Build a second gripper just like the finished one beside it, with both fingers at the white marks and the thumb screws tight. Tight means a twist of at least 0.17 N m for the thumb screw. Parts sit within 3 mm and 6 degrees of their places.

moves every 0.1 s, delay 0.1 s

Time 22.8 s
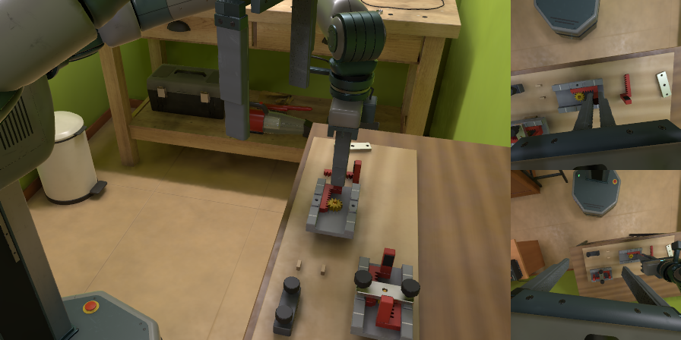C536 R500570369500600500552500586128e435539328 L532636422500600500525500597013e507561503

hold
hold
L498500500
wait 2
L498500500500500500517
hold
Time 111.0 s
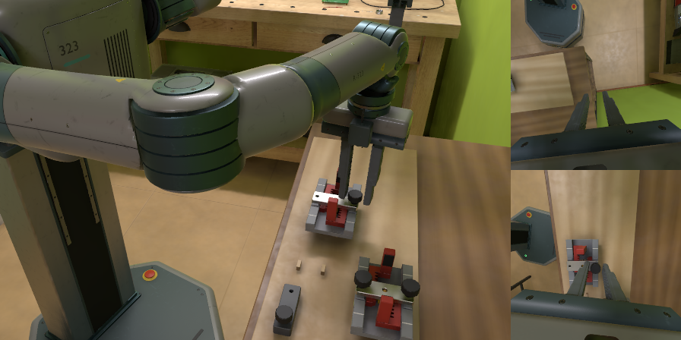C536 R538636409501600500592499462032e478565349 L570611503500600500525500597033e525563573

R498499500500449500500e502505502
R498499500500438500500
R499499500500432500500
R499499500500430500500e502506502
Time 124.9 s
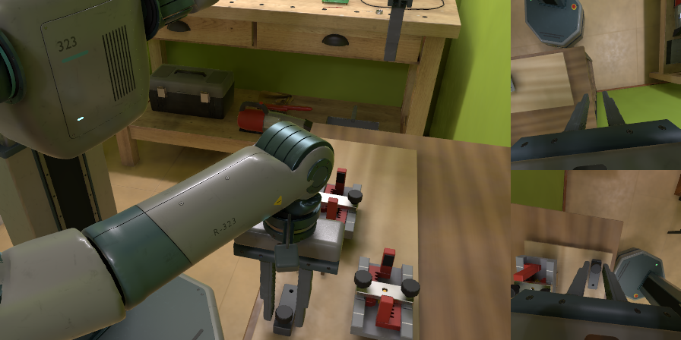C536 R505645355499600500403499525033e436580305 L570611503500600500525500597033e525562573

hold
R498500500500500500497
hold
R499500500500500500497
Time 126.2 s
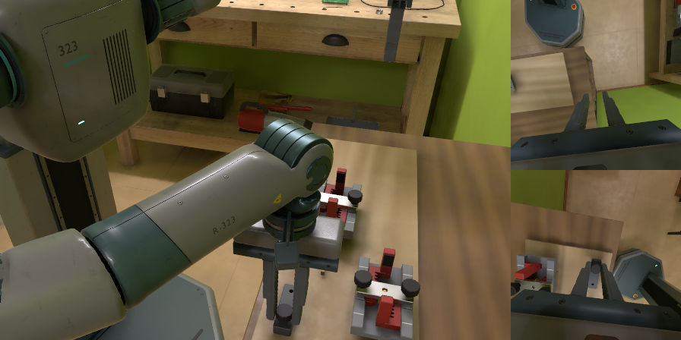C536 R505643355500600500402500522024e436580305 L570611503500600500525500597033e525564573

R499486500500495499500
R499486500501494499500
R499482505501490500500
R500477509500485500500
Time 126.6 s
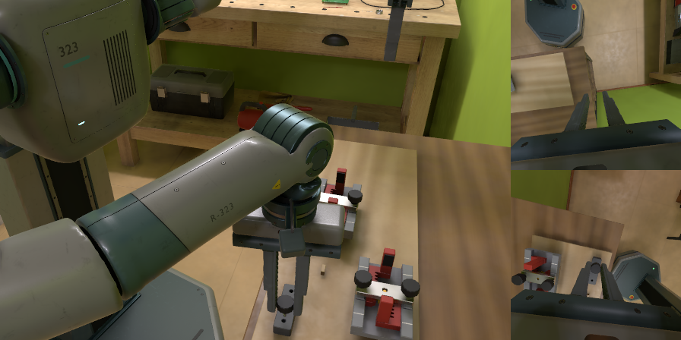C536 R505638355500600500401500514024e436578305 L570611503500600500525500597033e525564573

R501474513500482500500
R502474515500480500500
R503477516500480500500
R503479516500479500500
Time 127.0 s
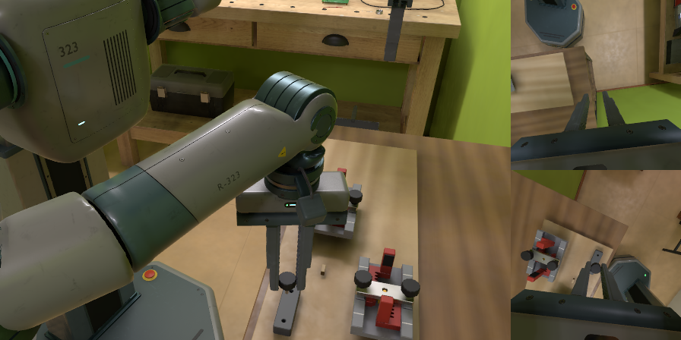C536 R506630360500600500400500492024e439574307 L570611503500600500525500597033e525564573

R503484517500479500500
R503488518500480500500
R503490519500480500500
R503492518500480500500e514494510
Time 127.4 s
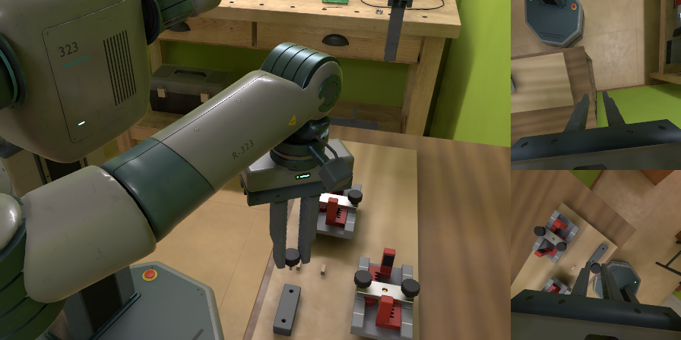C536 R507626366500600500405500469024e444571310 L570611503500600500525500597033e525564573

R504492518500479500500
R503493519500479500500
R503494519500480500500
R503495519500480499500
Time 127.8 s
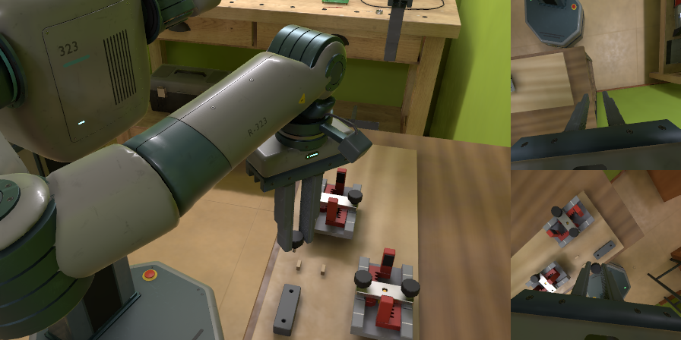C536 R509623372500600500415500447024e449570314 L570611503500600500525500597033e525563573

R503495519500480499500
R503495519500479500500
R503495519500479500500
R504495520500480500500
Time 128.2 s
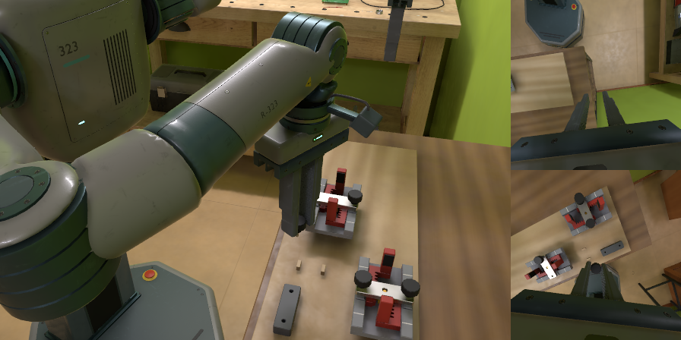C536 R510622379500600500430500428024e453569318 L570611503500600500525500597033e525563573

R504495520501480500500
R504495521501480500500
R504496521500480500500
R504496521500480499500
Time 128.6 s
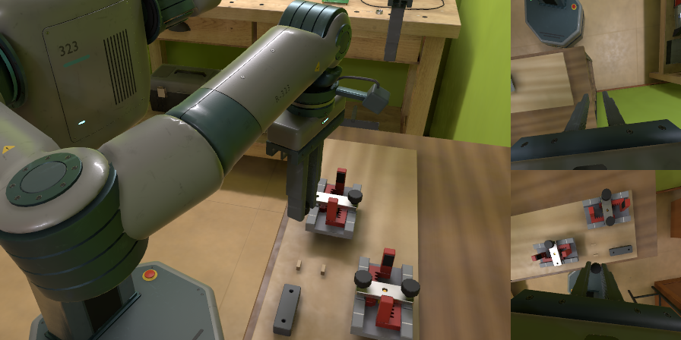C536 R512621386500600500449500414024e458569322 L570611503500600500525500597033e525563573

R505497522500479499500
R505498522500479499500e515497516
R506499523500479500500
R507500523500480500500
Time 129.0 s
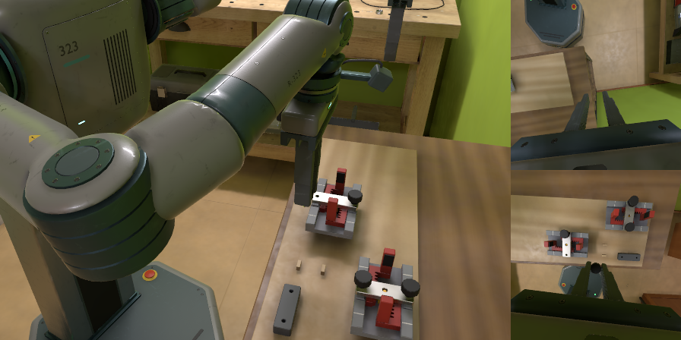C536 R514620393500600500472500404024e463568327 L570611503500600500525500597033e525563573

R508500525500480500500
R509501528500480500500
R509501530500480499500
R510501531500480499500
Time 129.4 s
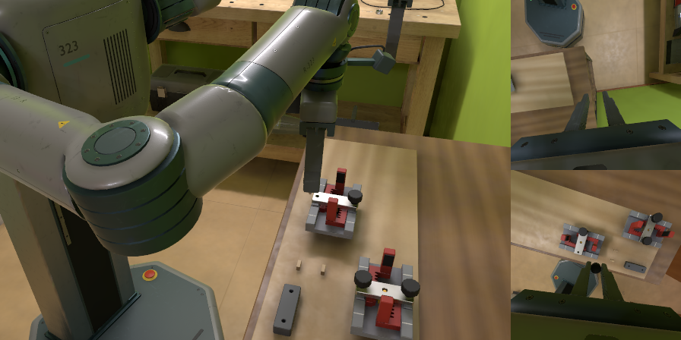C536 R518621402500600500495500400024e469568334 L570611503500600500525500597033e525563573

R509502530500479499500
R508504528500479500500
R507507521500480500500
R505511514501480500500
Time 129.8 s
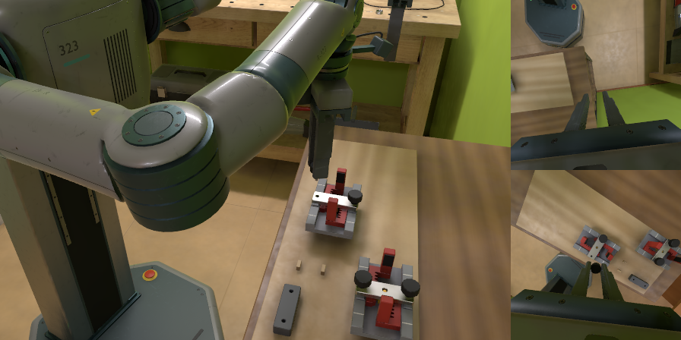C536 R521622412500600499519499402024e475569342 L570611503500600500525500597033e525563573

R503521507501480499500
R500530503501481499500
R499526501500486499500
hold
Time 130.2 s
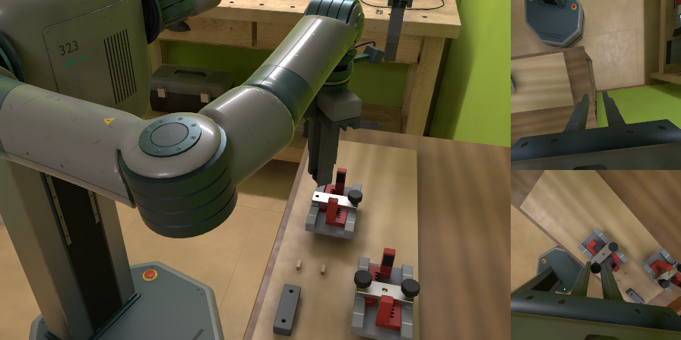C536 R522631413501600500540500408024e476575343 L570611503500600500525500597033e525563573

hold
hold
hold
R498499500
hold
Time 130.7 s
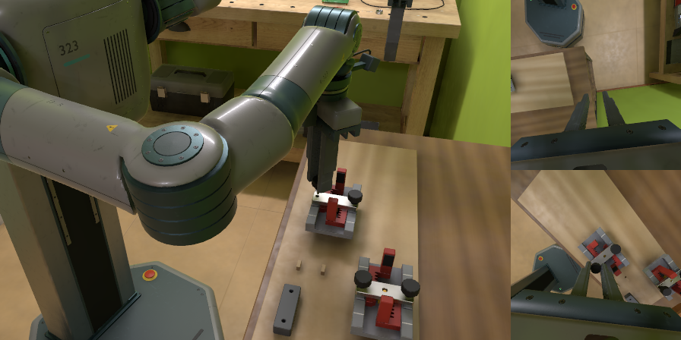C536 R522632414501600500542500409024e476576343 L570611503500600500525500597033e525563573

hold
R499500500
R499501500
R499502500
R498502500
R498502500
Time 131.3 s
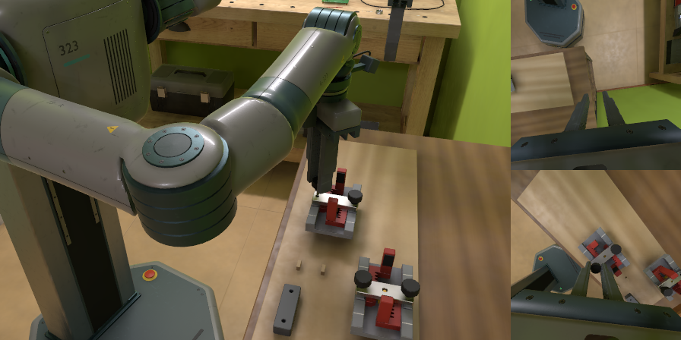C536 R522633414501600500542500409024e476577343 L570611503500600500525500597033e525563573

R498503499
R499503499
R499503499
R499503500
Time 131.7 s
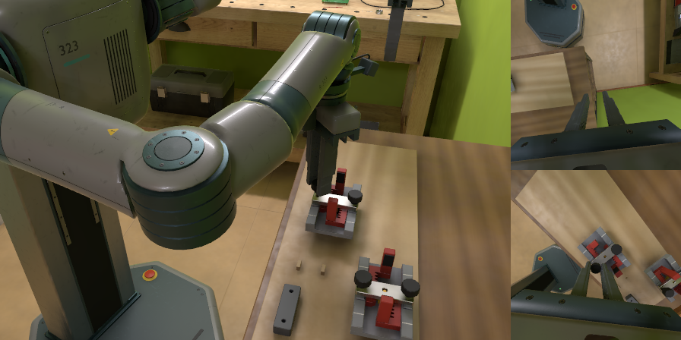C536 R522634414501600500542500409024e476578343 L570611503500600500525500597033e525563573

R499503500
R499503500
R499503500
hold
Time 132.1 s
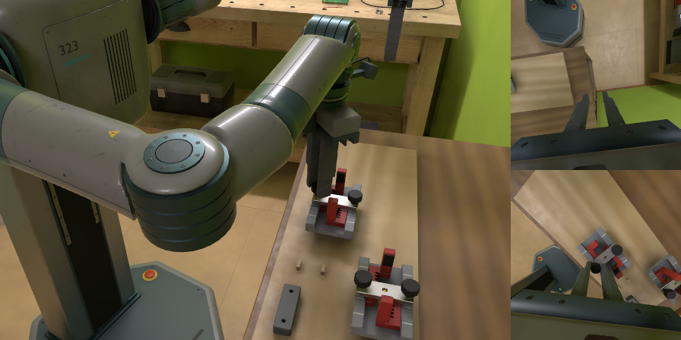C536 R522635414501600500542500409024e476578343 L570611503500600500525500597033e525563573

hold
R499500500
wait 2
R499500500500512500500e501498501
R499500500500525500500
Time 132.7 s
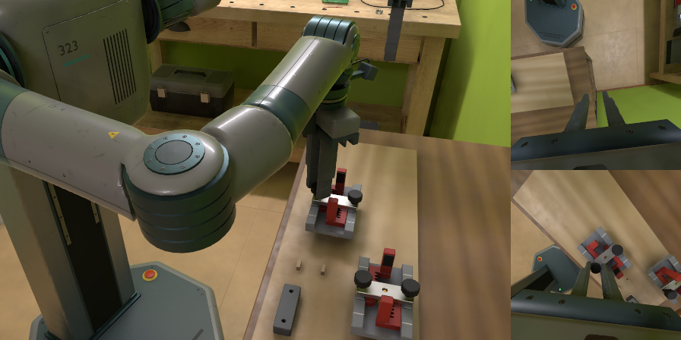C536 R522635414501600500539500408024e476578343 L570611503500600500525500597033e525563573

R498500500500543500500
R498500500501556500500
R498500500501564500500
R498500500501567500500
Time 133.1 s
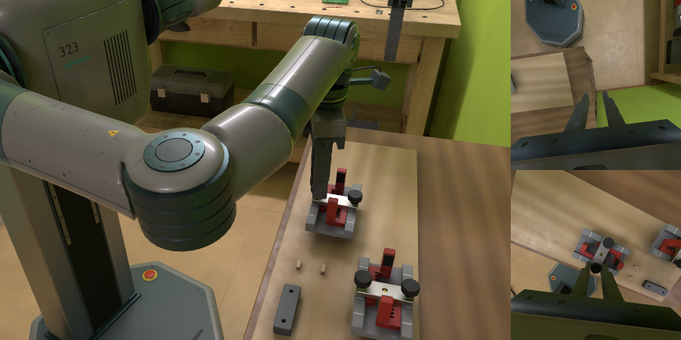C536 R522635414501600500483500401024e476578343 L570611503500600500525500597033e525563572

R498500500501568500500e501499501
R498500500501569500500
R498500500501569500500
R498500501501568500500
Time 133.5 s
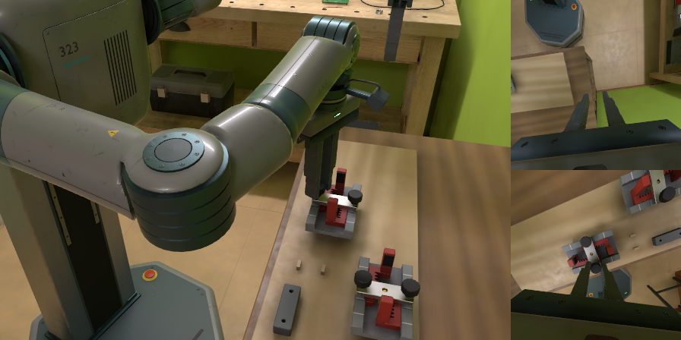C536 R522636414501600500418500443024e475578343 L570611503500600500525500597033e525563572

R498500501501568500500
R498500500501568500500
R498501500501568500500e501500501
R498501500501568500500
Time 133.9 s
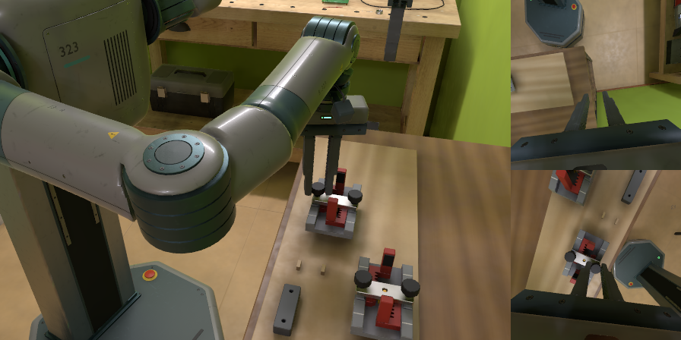C536 R522636414501600500402501518024e475578343 L570611503500600500525500597033e525563572

R499501500501568500500
R499501500501569500500
R499501500501569500500
R499501500500568500500
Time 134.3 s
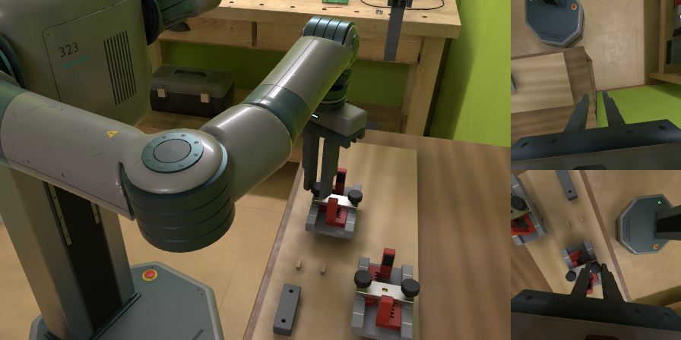C536 R522636414501600500444500583024e475578343 L570611503500600500525500597033e525564572

R499501500500568500500e501500502
R499501500501568500500 Le501499499
R499501500501568500500
R499501500501568500500e500501501
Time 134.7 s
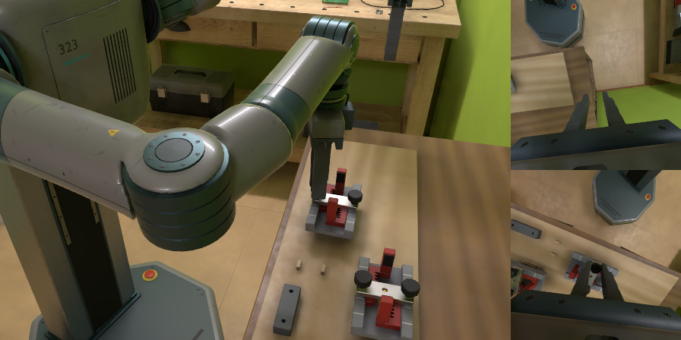C536 R522636414501600500520500598024e476578343 L570611503500600500525500597033e525563573

R499501500501568500500 Le501501498
R499501500501569500500e500500501
R499501499501569500500 Le502505498
R499501499500567500500e500500501
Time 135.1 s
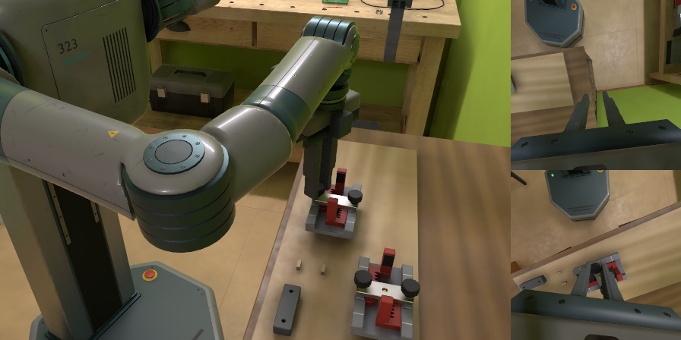C536 R522636414500600500584500554024e476578343 L570611503500600500525500597033e525562573

R499501499500558500500 Le501504498
R499501499500547500500e500500501
R499501499500530500500 Le501504498
Re500499500
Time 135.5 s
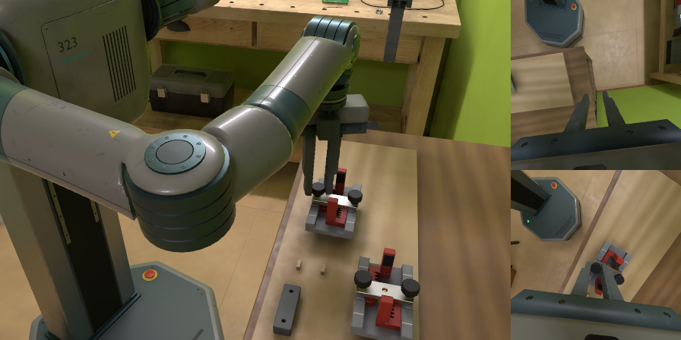C536 R522636414500600500600500499024e476578343 L570611503500600500525500597033e525562573

hold
hold
hold
hold
R498501499500500500507
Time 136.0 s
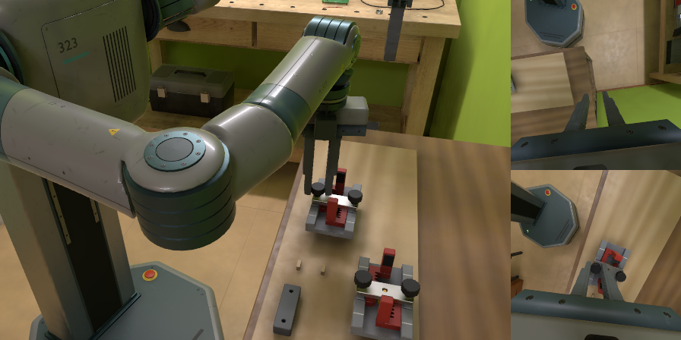C536 R522636414500600500600500494024e476578343 L570611503500600500525500597033e525563573

hold
hold
hold
R499499500500493500500
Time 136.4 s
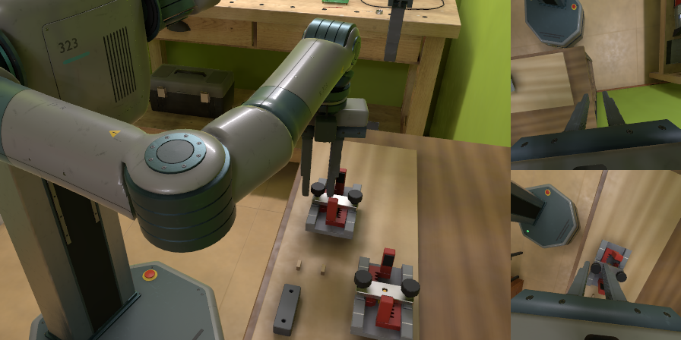C536 R522636414500600500600500494031e476578343 L570611503500600500525500597033e525563573

R499499500500482500500
R499499500500467500500
R499499500500452499500
R499499500500441499500
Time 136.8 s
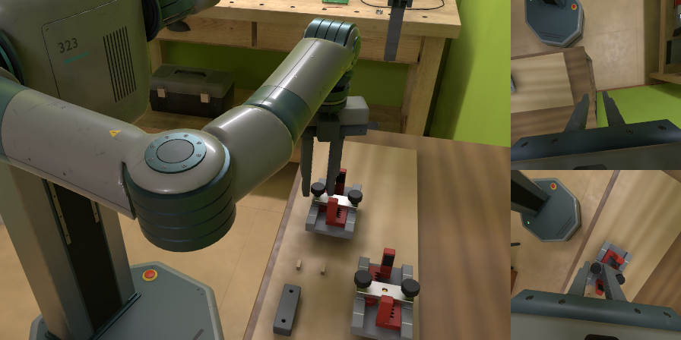C536 R522636414500600500598500518031e476578343 L570611503500600500525500597033e525563573

R499498500500436500500
R499498500500434500500
R499499500500434500500e501497501
R499499499500434500500
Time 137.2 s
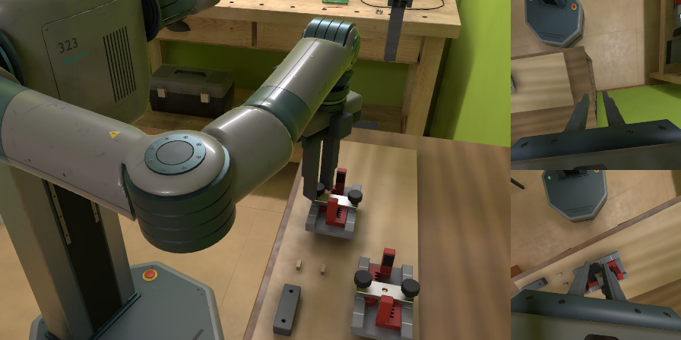C536 R523636414500600500561499579031e476578343 L570611503500600500525500597033e525563573

R499499499499434500500
R498498500500434500500
R498499500500434500500
R498499500500434500500e501499501
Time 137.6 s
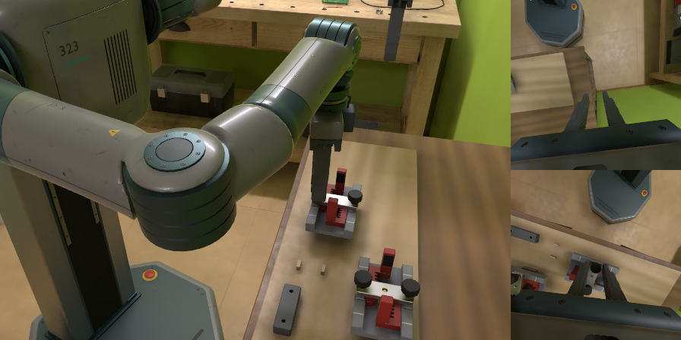C536 R523636414500600500488500599031e476578343 L570611503500600500525500597033e525564572

R499500500500433499500
R499499500500433499500
R499499500500433499500
R498499500499434500500
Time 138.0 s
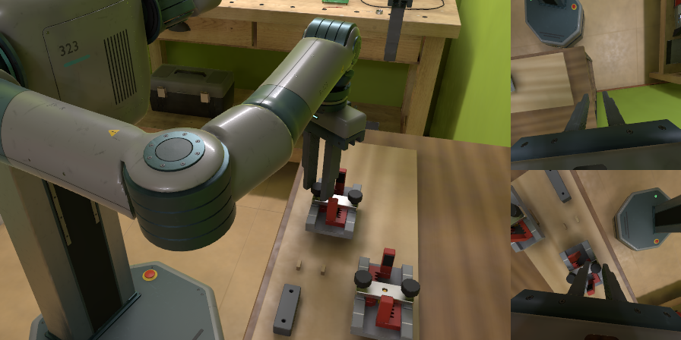C536 R522636414500600501422500563031e475578343 L570611503500600500525500597033e525564572

R498499500499434500500e501498502
R498499500499434500500
R499499500500434500500
R499500500500434500500
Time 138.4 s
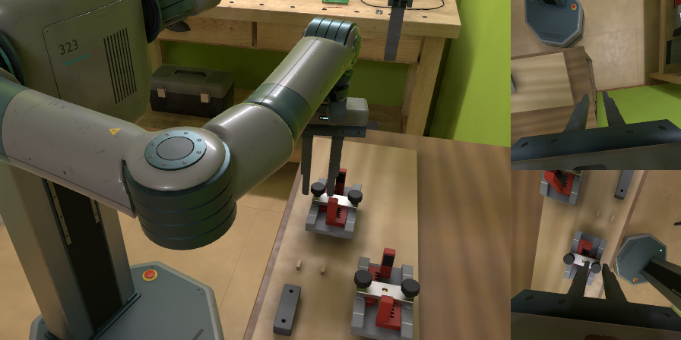C536 R522636414500600500400500491031e476577344 L570611503500600500525500597033e525563573

R499499500500434499500
R499499499500434499500
R498499499500433500500e500498500
R498499499500433500500
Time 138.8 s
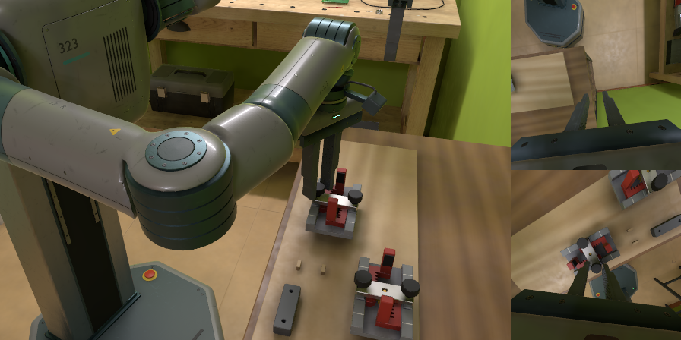C536 R522636414500600500435500424031e476578343 L570611503500600500525500597033e525563573

R498499499500434500500
R499499500500434500500
R499499500500434500500
R499499500500439500500
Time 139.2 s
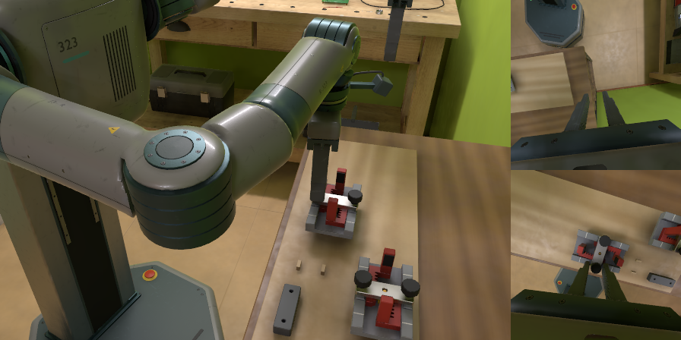C536 R522636414500600500507500400031e476577343 L570611503500600500525500597033e525563573

R499499500500448500500
R498499500500463499500
R498499500500479499500
hold
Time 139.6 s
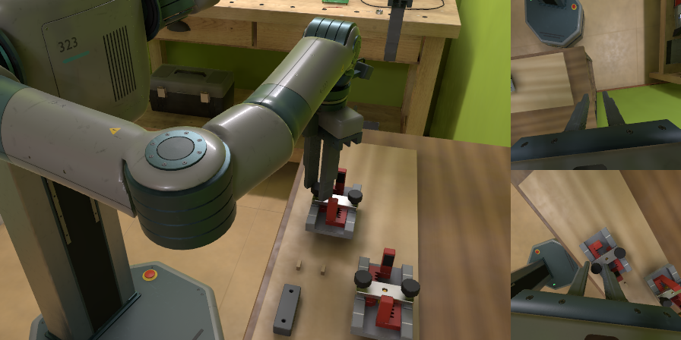C536 R522636414500600500559499419031e476578343 L570611503500600500525500597033e525563573

R499499499
hold
hold
hold
hold
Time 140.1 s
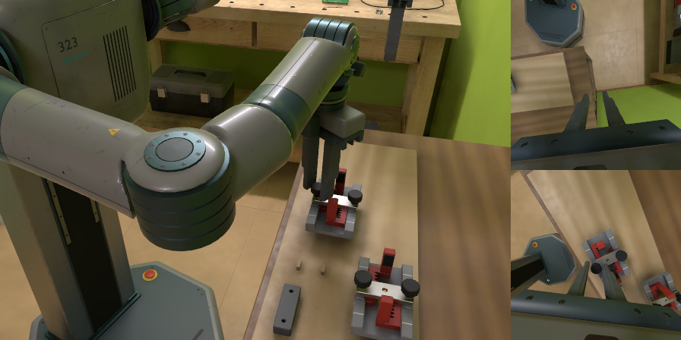C536 R522636414501600500563499422031e476578343 L570611503500600500525500597033e525563573

R499499499500500500497
hold
R499499499500500500497
hold
R498499499500500500497
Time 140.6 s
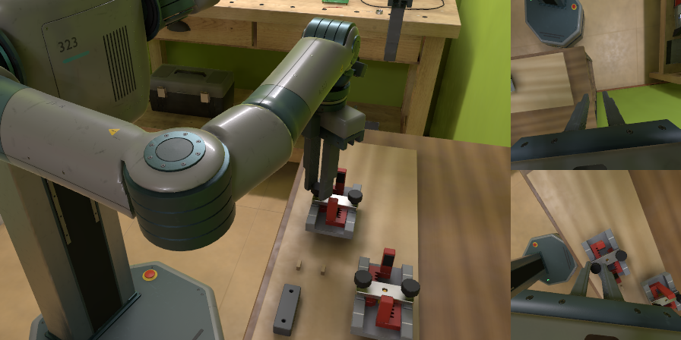C536 R522636414501600500563499422024e475578343 L570611503500600500525500597033e525563573

hold
R499499500500502500500
R499499500500512500500e501498501
R499499500500525500500
R499499500500541500500
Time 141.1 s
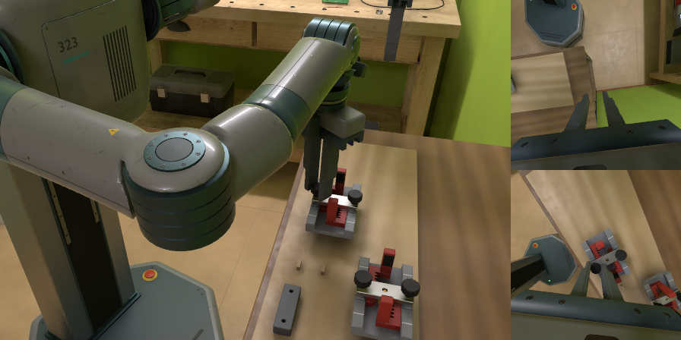C536 R522636414501600500557500418024e476577343 L570611503500600500525500597033e525563573

R499499499501554500500
R499499499501562500500
R499499499500565500500
R499499500500566500500e501499501
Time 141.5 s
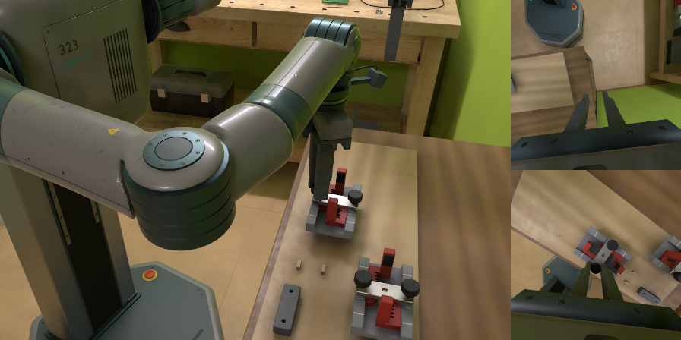C536 R522636414500600500499500400024e475578343 L570611503500600500525500597033e525563573

R499500500500566500500
R499499500500566500500
R499499500500566500500
R499499500500566499500
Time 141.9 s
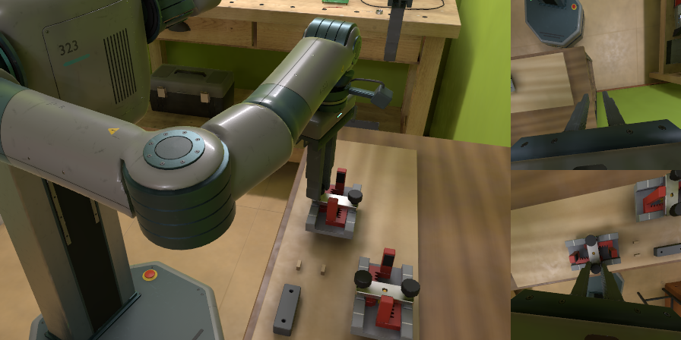C536 R522636414500600500430500429024e476578343 L570611503500600500525500597033e525564573

R499499500500566499500
R499499500500567499500e500499500
R499499500501567500500
R499499500501567500500
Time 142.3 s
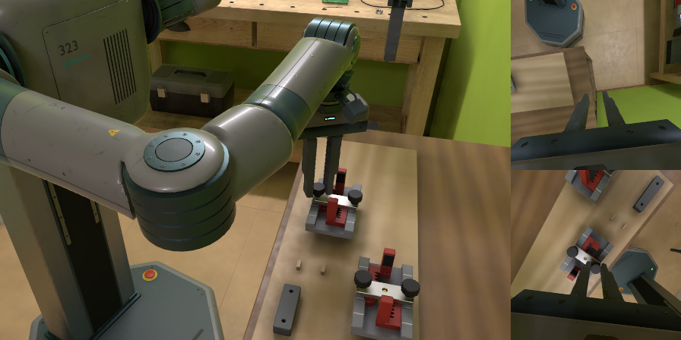C536 R522636414500600500400500498024e476578343 L570611503500600500525500597033e525563573

R499499500501566500500
R499500500500566500500
R499500500500566500500
R499500500500566500500e501500501
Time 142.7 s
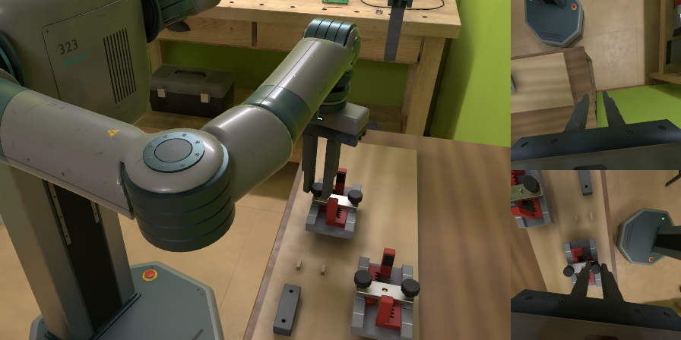C536 R522636414500600500427500568024e476578343 L570611503500600500525500597033e525563573

R499500500500566500500 Le501498499
R499499500500567500500
R499499500500567500500
R499499499500567499500
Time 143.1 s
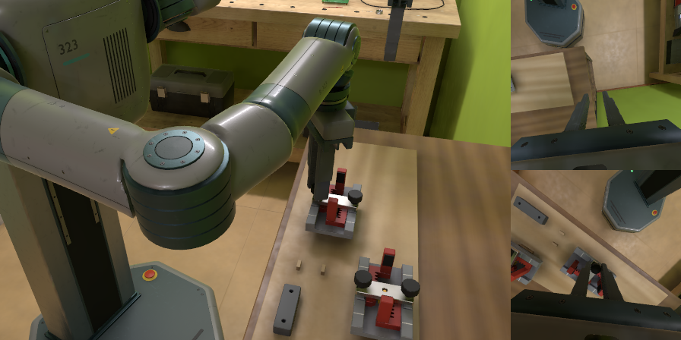C536 R522636414500600500495500600024e476577343 L570611503500600500525500597033e525563573

R499499499500566499500
R499499499501566499500
R499499499501566500500
R499499499501566500500
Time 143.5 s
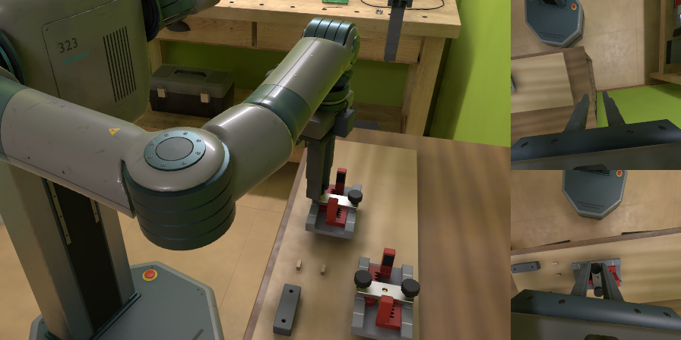C536 R522636414500600500566500575024e475578343 L570611503500600500525500597033e525563573

R499499499500565500500
R499499500500557500500
R499499500500546500500e501499501
R499499500500529499500 Le501500499
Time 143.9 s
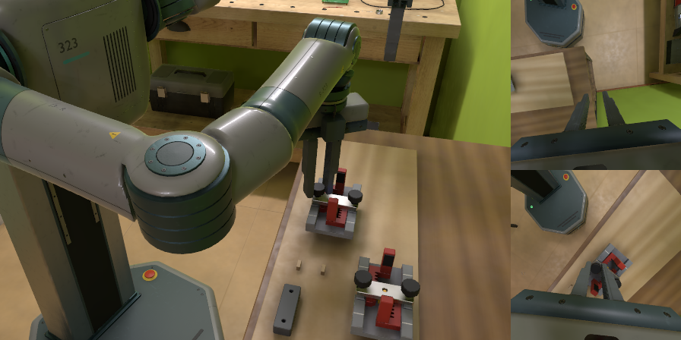C536 R522636414500600500599500513024e476579343 L570611503500600500525500597033e525563573

hold
hold
hold
hold
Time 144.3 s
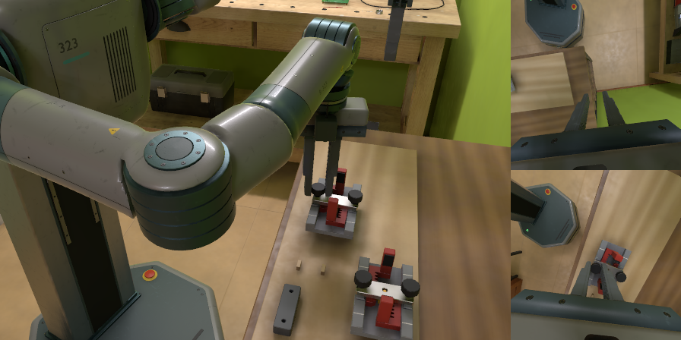C536 R522636414501600500600499495024e475578343 L570611503500600500525500597033e525563573

hold
R499499499500500500507
hold
hold
hold
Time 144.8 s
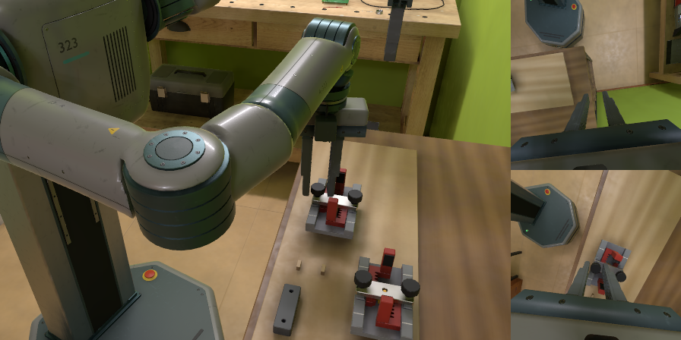C536 R523636413501600500600499495031e475577343 L570611503500600500525500597033e525563573

R498499500500494500500
R498499500500483500500
R498499500500467500500
R498499500500452500500
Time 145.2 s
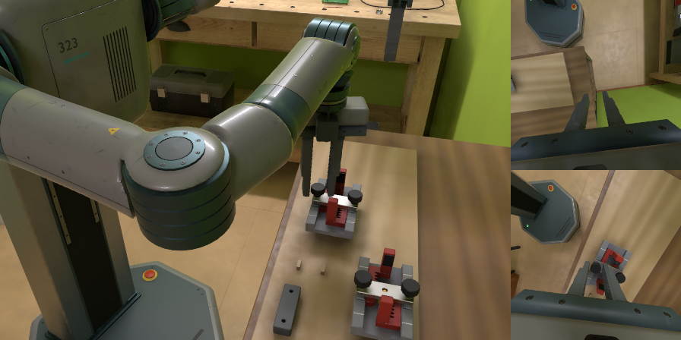C536 R522636414500600500599500511031e475578343 L570611503500600500525500597033e525563573

R499499500500441500500
R499499500500436500500
R499499500500434500500
R499499500500434500500
